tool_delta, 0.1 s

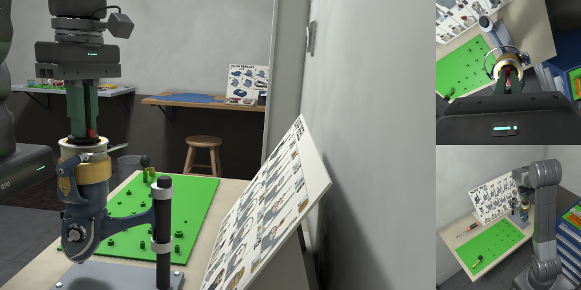R -193 118 529, 0 100 0, -51 0 -86, 9. Base. Camera 373, 1 25 97, 100 -5 0

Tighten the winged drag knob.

R496500502500499556497 B500500500
